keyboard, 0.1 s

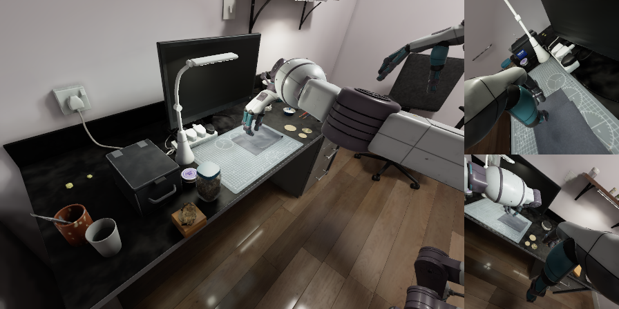R 580 195 683, 0 100 0, -71 0 71, 119, tips 21 -14 152, 30 130 154, 6 130 155. L 119 458 774, 1 100 -1, 74 0 67, 23, tips 22 -37 153, 30 -80 154, 6 -80 154. Camera 530, 4 61 79, 100 -6 0

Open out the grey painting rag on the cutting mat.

R> d1 w1 L> d1 f1 w3
